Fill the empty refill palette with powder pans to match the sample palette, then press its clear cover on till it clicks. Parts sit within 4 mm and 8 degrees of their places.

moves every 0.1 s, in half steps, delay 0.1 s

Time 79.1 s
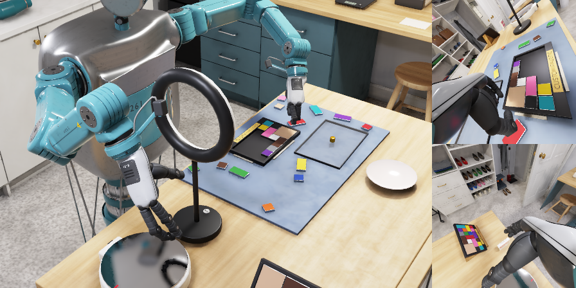C535 R479672452556575534495544410096t515488623i521606624m504606625e413668501 L559742637498600499485501599020t517478607i517429608m506456574e524678722

L528526546503464497500
L513516520503482497500
hold
L500502500500500500500
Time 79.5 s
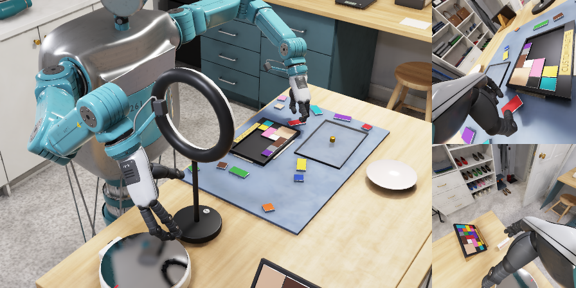C535 R479672452556575534495544410096t515488623i521606624m504606625e413668501 L562746643500600500468500595020t517478607i517429608m506456574e520680726

hold
hold
L501512498
L501524498
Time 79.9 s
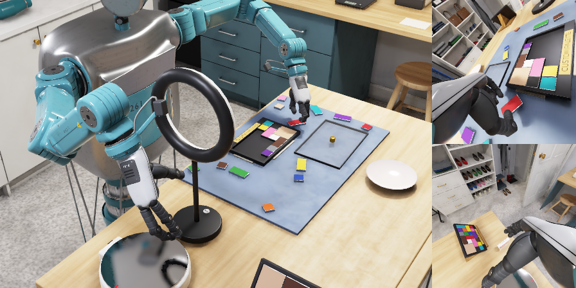C535 R479672452556575534495544410096t515488623i521606624m504606625e413668501 L562747643500600500469500595020t517478607i517429608m506456574e521680725

L498524499
L499518498t500497500i500503500
L499512498t501495500i501506500
L500506500
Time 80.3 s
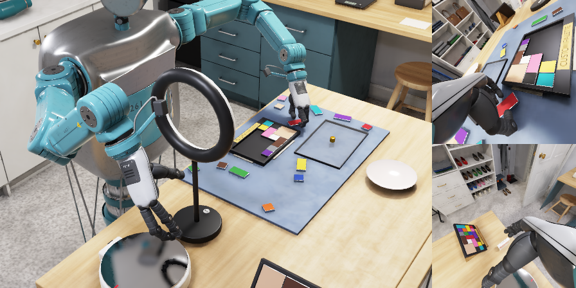C535 R479672452556575534495544410096t515488623i521606624m504606625e413668501 L562751643500600500469500595017t517476607i517431608m506456574e522680724

L502502501i501506500
Lt500498500i501506500
Lt499503499i500501499
Lt499500498i500502498m500500499
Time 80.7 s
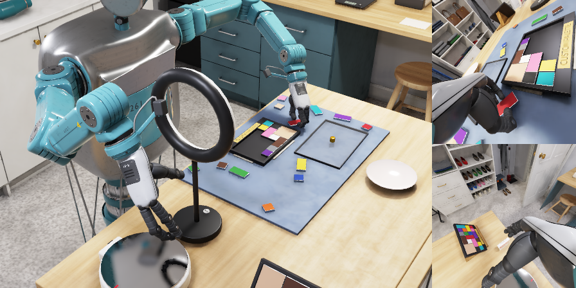C535 R479672452556575534495544410096t515488623i521606624m504606625e413668501 L563751643500600500469500595013t518474607i518436609m506456574e522680724

Lt499498498i500503497m500500497
Lt500496499i500504498
L498498499m500500497
L498490499t500496499i501506498m500500497
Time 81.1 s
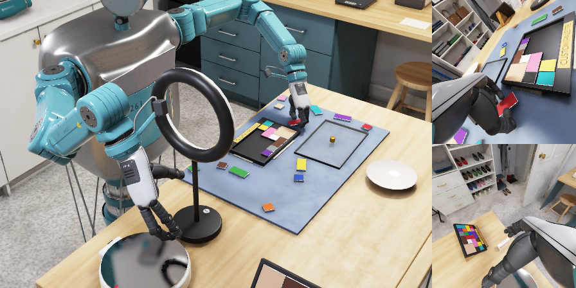C535 R479672452556575534495544410096t515488623i521606624m504606625e413668501 L562751643500600500469500595013t517474607i518435608m506456571e522680724

L497478497500502500500m500500497
L486460483499518504500t500496498m500500497
L472448469498536508500
L452458452499550510500i501507497m500500497
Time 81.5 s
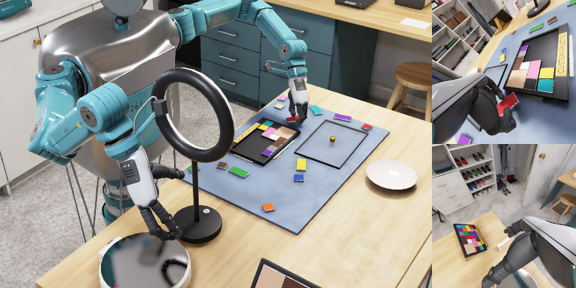C535 R479671452556575534495544410096t515488623i521606624m504606625e413668501 L559744640497600499481500598012t517473607i518435608m506456568e523679723

L438478442498556512500e543482452
L435494439500558513500
L437498439501558511500m500500497
L434504441502558513500
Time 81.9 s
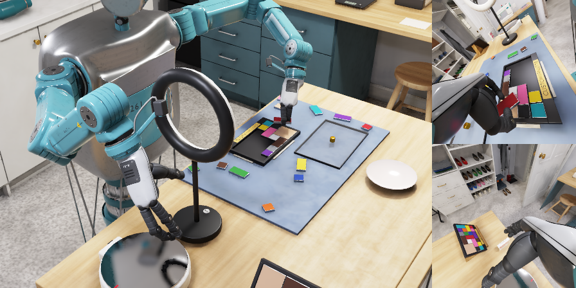C535 R479672452556575534495544410096t515488623i521606624m504606625e413668501 L546741627490599502523500597012t517473607i518436608m506456565e532676712

L434510443505556512500
L444520450505552510500m500499499
L460524461503546509500e532506422
L477520479502528507500e517504449
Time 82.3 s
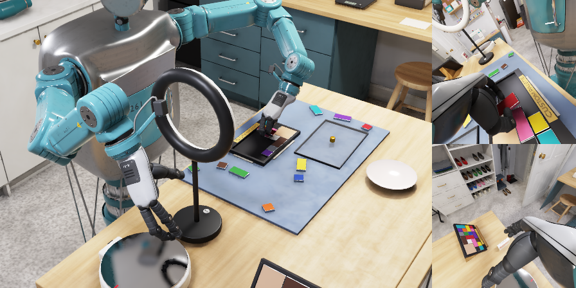C535 R479672452556576534495544410096t515488623i521606624m504606625e413668501 L534744617484598511558500582013t517473607i518436608m506455563e540676695

Le506500479
L500502500
hold
hold
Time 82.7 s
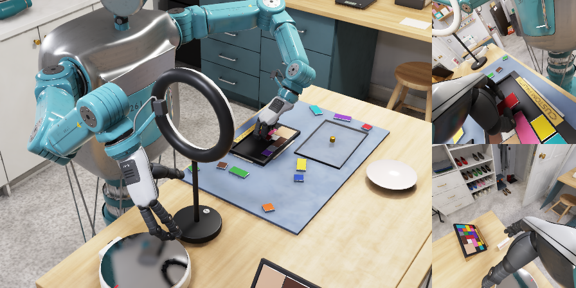C535 R479672452556575534495544410096t515488623i521606624m504606625e413668501 L533746616484598512561500579013t517473607i518436608m506455563e541676692

hold
hold
L500508500494500492500
L498516499490500485500
L499516502491500487500
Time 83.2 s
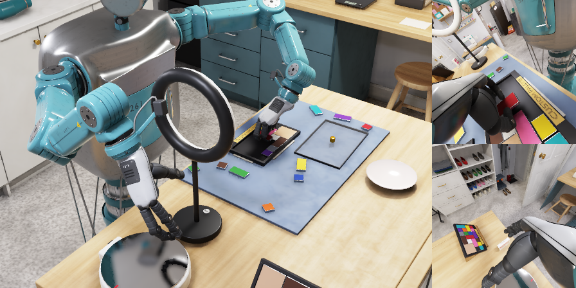C535 R479672452556575534495544410096t515488623i521606624m504606625e413668501 L533747616487599509561500579013t518473607i518436608m506455563e540676694

L503508503
L508504500
L513504500t499497498i501505498
L509504498t500499499i500502499
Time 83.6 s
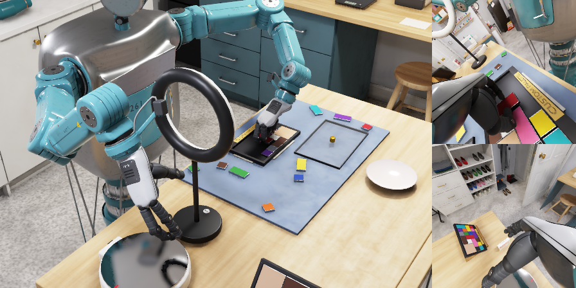C535 R479672452556575534495544410096t515488623i521606624m504606625e413668501 L534749616491599507561500579013t518473607i518436608m506455563e540677695

L504504499t500501500i500499500
Lt500502500
Lt500503500i500498500
Lt500502500i500496500m500501503
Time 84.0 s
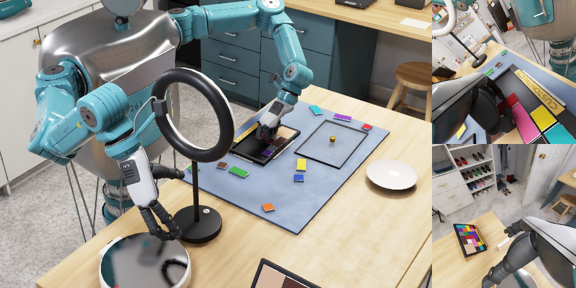C535 R479672452556575534495544410096t515488623i521606624m504606625e413668501 L535749616491599507561500579015t517475607i517435608m506455563e540677694

Lt500500499m500501506
hold
L499494502m500500506
L499484502m500500506
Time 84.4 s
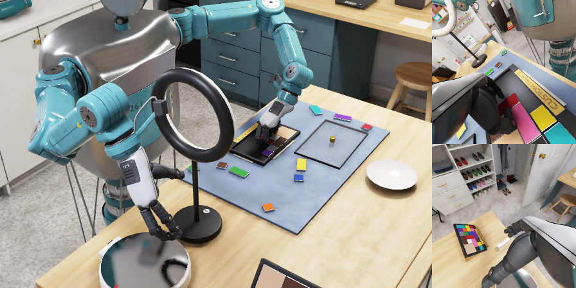C535 R479672452556575534495544410096t515488623i521606624m504606625e413668501 L535749616491599507561500579017t518475607i517431608m506456568e540677694

L490474493500498500500t499503500i499497500
L474464476499492498500m500500503
L455466455497488495500t499502500e504478487
L437480439497486495500e509474469
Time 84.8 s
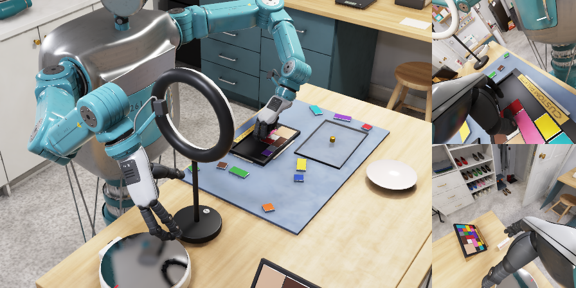C535 R479672452556575534495544410096t515488623i521606624m504606625e413668501 L532743613493600506558500581020t517478606i517429608m506456574e540674694

L424492432495486496500e512474447
L419494428495486494500e511464434
L419496428495484494500
L421504430495484494500
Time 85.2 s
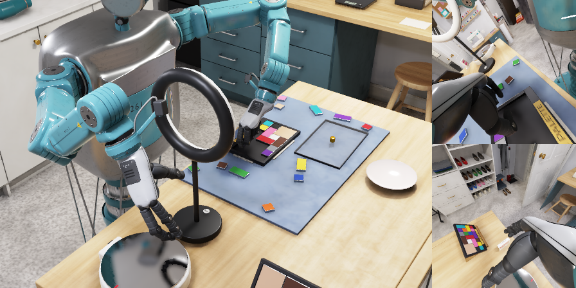C535 R479671452556575534495544410096t515488623i521606624m504606625e413668501 L518741600496600503550499586020t516478606i517428608m506456574e542669685

L431516438497484495500
L444528450497486497500e501510425
L464528468497490497500e504534457
L485518487e504526487
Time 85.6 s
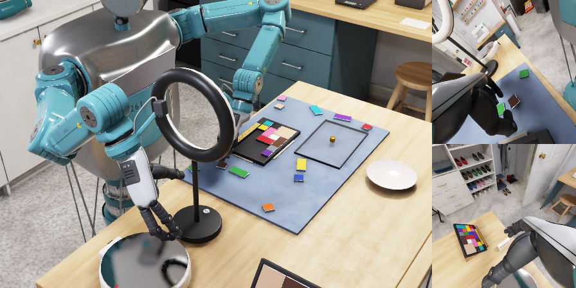C535 R479672452556575534495544410096t515488623i521606624m504606625e413669501 L503745586499600501540499592020t516478606i517428608m506456574e543666665

L499506498498498499500e501506498
hold
hold
hold
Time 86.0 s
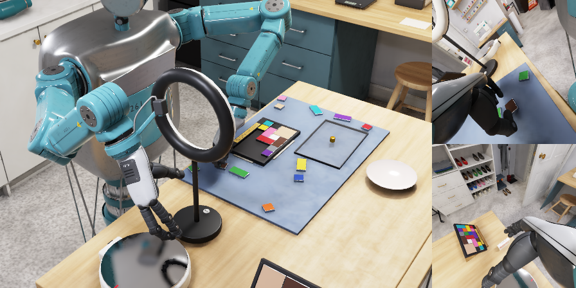C535 R479672452556575534495544410096t515488623i521606624m504606625e413669501 L502746585500600500539500592020t516478606i517428608m506456574e543667664

hold
L500510500
L500520500
L500522500
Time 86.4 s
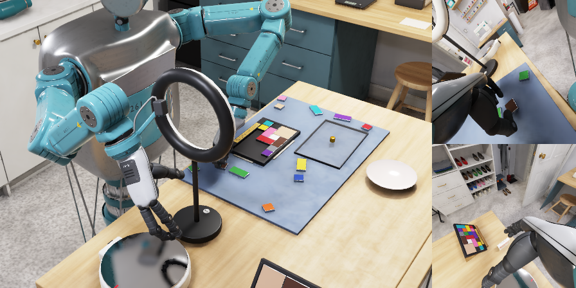C535 R479672452556575534495544410096t515488623i521606624m504606625e413668501 L502748585500600500539500592020t516478606i517428608m506456574e543669664

L500518500t501497500i501503500
L500510500t501495500i501505500
L500504500i501505500
L499502502i500505500
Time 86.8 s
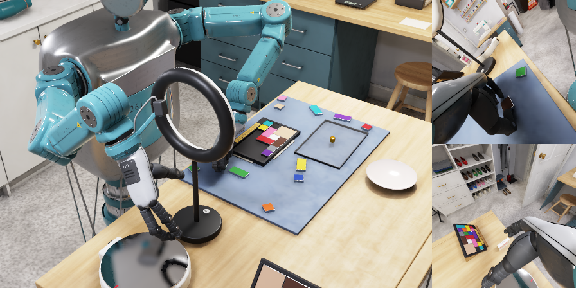C535 R479672452556575534495544410096t515488623i521606624m504606625e413668501 L502751585500600500539500592016t517475606i517432608m506456574e543671664

Li500505500
Lt500499500i500505500
Lt499502500i500501500
Lt500499499i501502498m500500499
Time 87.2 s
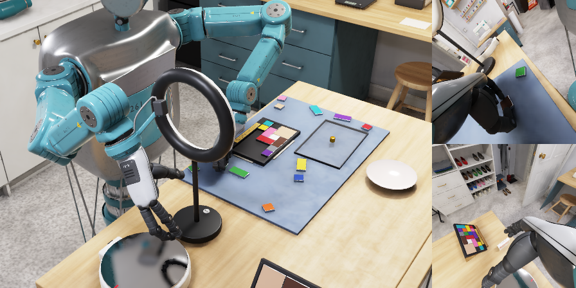C535 R479672452556575534495544410096t515488623i521606624m504606625e413668501 L502751586500600500539500592013t517473607i517435608m506456574e543671664

L500496500t500496498i501504497m500500497
L500486500i501505497
L509470511500502500500t500495498i501507498m500500497
L526454531500508500500m500500497
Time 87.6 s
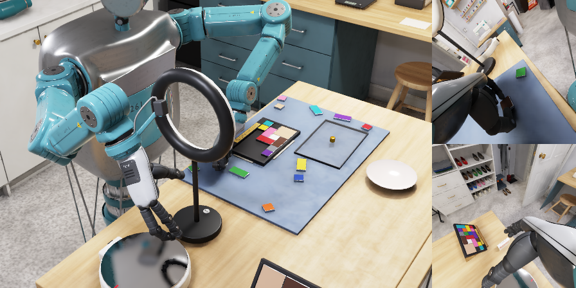C535 R479672452556575534495544410096t515488623i521606624m504606625e413668501 L502749586500600500539500592012t517473607i518435608m506456571e543668665

L543452559500512500500m500500497
L555464583500514500500m500500497
L561482595500514500500
L561496597500516500500m500500497e477530618
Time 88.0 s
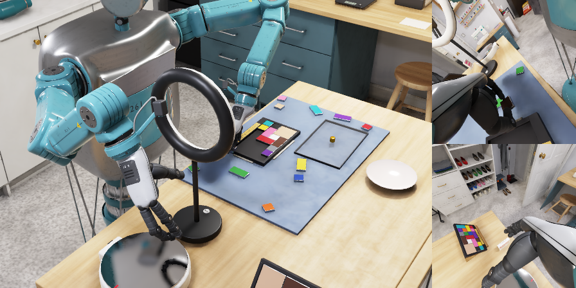C535 R479672452556575534495544410096t515488623i521606624m504606625e413668501 L512741599500600499546500589012t517473607i518435609m506456568e541666687

L565506599501516498500e469530610
L568508600501516498500e463532595
L565514590502516501500m500499497
L551524574502514501500
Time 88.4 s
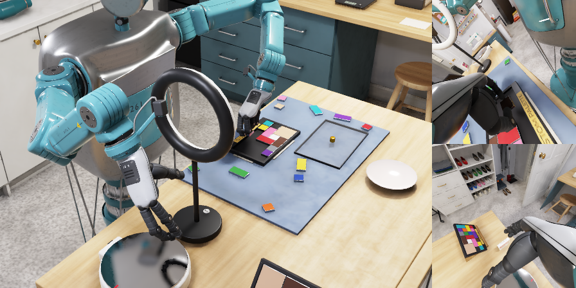C535 R479672452556575534495544410096t515488623i521606624m504606625e413668501 L525741620501600498556501583012t517473607i518435609m506456565e534672708

L532528547502510499500
L513520520502506499500
hold
hold
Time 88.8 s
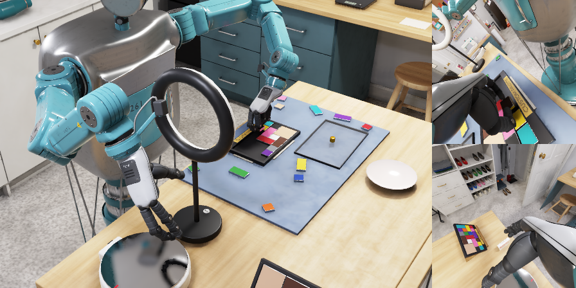C535 R479672452556575534495544410096t515488623i521606624m504606625e413668501 L531746628501600499561500579013t517473607i518435609m506455563e532675711

hold
L501510498495498494500
L500516500490498491500
L499512504
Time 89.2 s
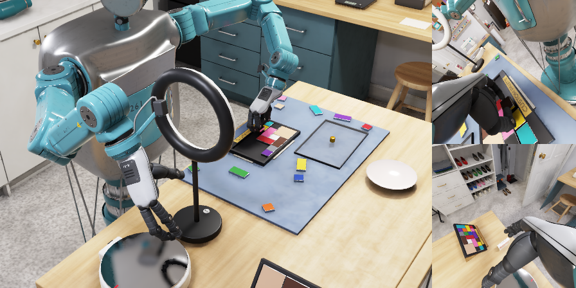C535 R479672452556575534495544410096t515488623i521606624m504606625e413668501 L531747627504600497561500579013t517473607i518435609m506455563e532676712

L500506506498500499500
L503506505509500511500
L504508501517500522500t500497498i501506497
L501506498512500516500t500499499i500502499
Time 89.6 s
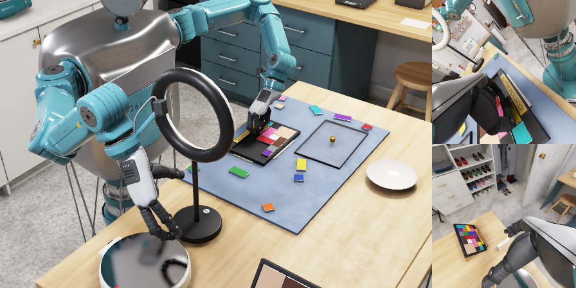C535 R479671452556575534495544410096t515488623i521606624m504606625e413668501 L531749629500600499561501580013t518473607i518435609m506455563e533676710

L499504498505500506500t500501500i500499500
Lt500502500
L500500500t500503500i500498500
Li499496500m500501503
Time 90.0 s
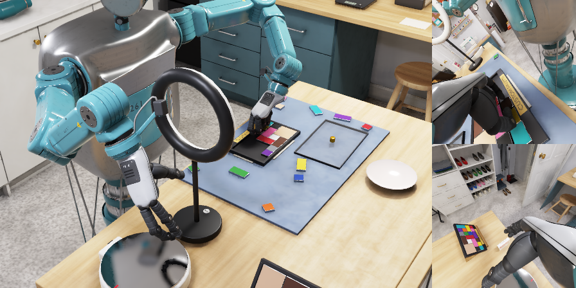C535 R479672452556575534495544410096t515488623i521606624m504606625e413668501 L531749628495600503561501580014t518473607i518434609m506455563e534676708

Lt499501500i499497499m500501507
Lm500502508
L500494500m500501507
L500484500t500499500m500500505
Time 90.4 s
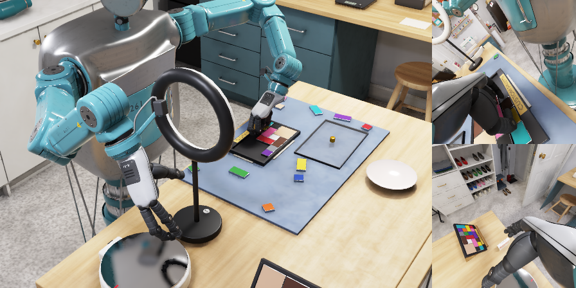C535 R479672452556575534495544410096t515488623i521606624m504606625e413668501 L531749628495600503561501580016t517475607i517431608m506457570e534676708

L488472490500504500500t500502500i500497500
L469464472500510500500
L445466448498516499500i500498500
L422478427499518498500
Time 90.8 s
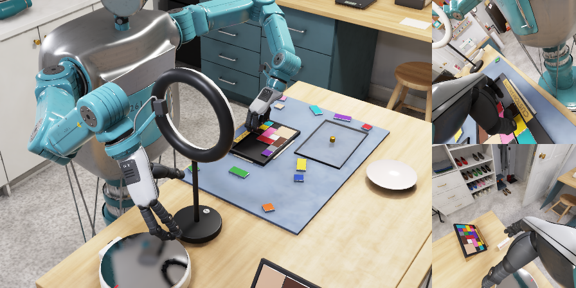C535 R479671452556575534495544410096t515488623i521606624m504606625e413668501 L528744626495600503563501578019t517477607i517429608m506457574e535674707

L410490417499520498500m500500501
L406496416498520499500
L408500416496520499500e525482387
L408502416496520499500e516478375
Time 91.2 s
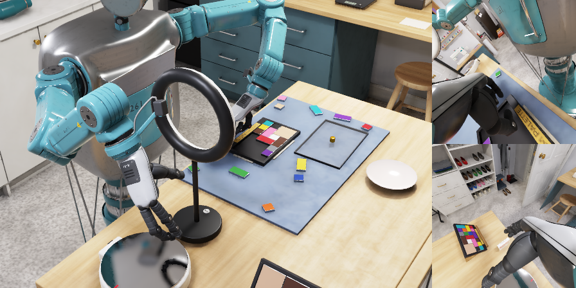C535 R479672452556576534495544410096t515488623i521606624m504606625e413668501 L510741610497600503573500568020t517477607i517428608m506457574e541671689

L407506414497520497500
L405508411496520499500
L415514420496520499500e483506374
L431524436496518499500e479512396
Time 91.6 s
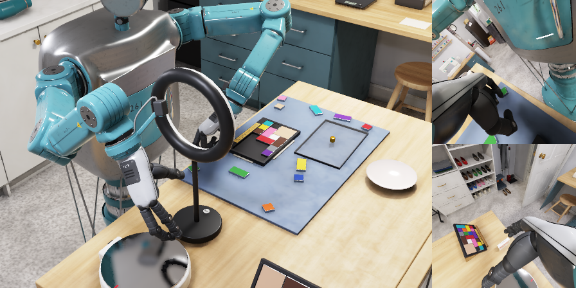C535 R479672452556576534495544410096t515488623i521606624m504606625e413668501 L488742589499600501584500555020t517477607i517428608m506457574e542669655

L456524458498512499500e485516433
L481516480498506501500e492512471
Le499504496
L502502501
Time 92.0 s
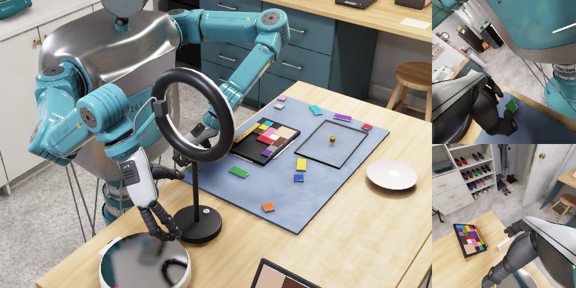C535 R479672452556575534495544410096t515488623i521606624m504606625e413668501 L481746582500600500588500548020t517477607i517428608m506457575e540671646

hold
hold
hold
L499510502
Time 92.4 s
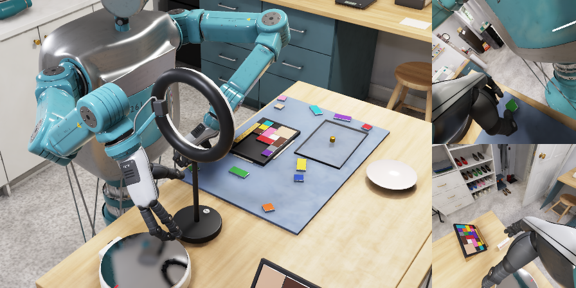C535 R479672452556575534495544410096t515488623i521606624m504606625e413669501 L481746582499600500588501548020t517477607i517428608m506457575e540671646

L499522502
L500524500500498500500
L501518498t500497500i500503500
L500512500t500495500i500505500
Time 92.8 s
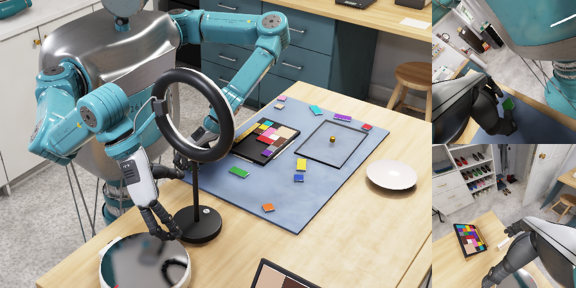C535 R479672452556575534495544410096t515488623i521606624m504606625e413669501 L481750582499600500587501549020t517477607i517428608m506457575e540673645

L498506499
Li501505500
L500500500i501505500
Li500505500
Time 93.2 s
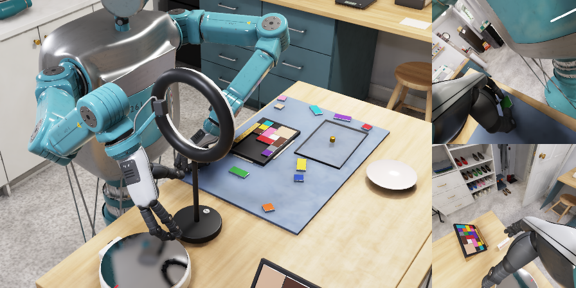C535 R479672452556575534495544410096t515488623i521606624m504606625e413669501 L481751582499600500587501549012t517473607i517434608m506457574e540674645

Lt500501499i500501499m500500499
Lt500498498i500502498m500500498
L500496500m500500497
L500486500t501496499i501504499m500500497
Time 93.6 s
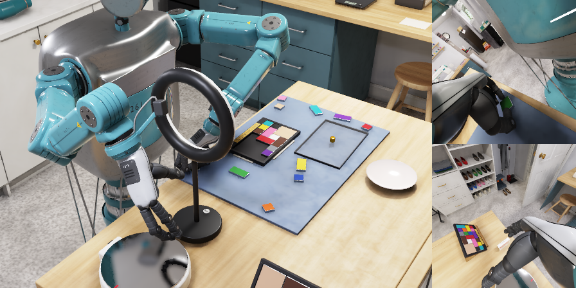C535 R479672452556575534495544410096t515488623i521606624m504606625e413669501 L481751582500600500587501549013t517474606i518435608m506457574e540674645

L511468505502496501500t501496499i501506498m500500497
L533452516504490501500m500500497
L558452528504486501500t500494498i501507498m500500497e515474567
L581468543503482503500e517484591
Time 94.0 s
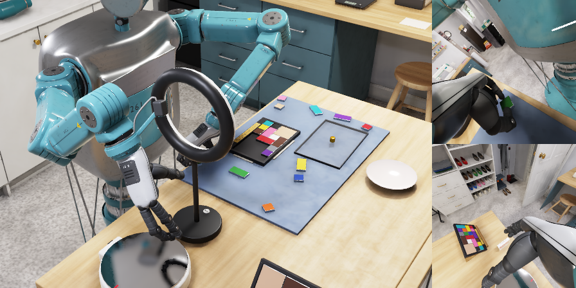C535 R479672452556575534495544410096t515488623i521606624m504606625e413669501 L485744584499600501585500553012t518473607i518435608m506457569e542669653

L593486551505480504500i501507497m500500497
L598498550505482504500
L596502548505482504500m500500497
L596504549505480504500e498512577
